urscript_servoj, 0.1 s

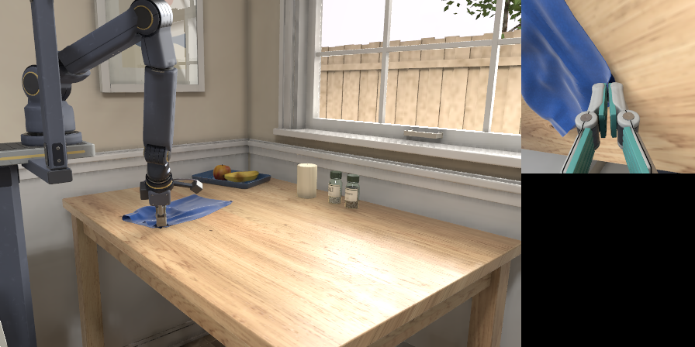R joints 61 60 13 132 -99 -15 72, 338 -95 27, 23 44 -87, -41 -77 -50, 1. Camera -161 -1115 381, 62 76 -20, 77 -63 0
servoj([1.0717, 1.0551, 0.2297, 2.2963, -1.7312, -0.2657, 1.2587])
rq_move(251)

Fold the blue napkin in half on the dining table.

servoj([1.0800, 1.0540, 0.2677, 2.3138, -1.5845, -0.2022, 1.1277])
rq_move(255)
